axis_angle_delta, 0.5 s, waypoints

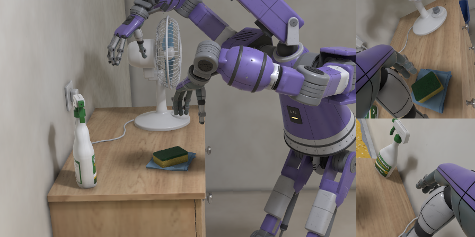R 518 -305 1252, 0 0 -100, 100 0 0, 96, tips 15 -12 123, 21 106 124, 4 106 125, -13 107 122. L 539 3 1130, 3 -1 -100, 23 97 0, 84, tips 15 3 124, 21 -96 126, 4 -96 125, -13 -97 122. Camera 1671 1202 1693, -63 -70 -33, -73 68 -4

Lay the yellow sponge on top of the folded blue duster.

done
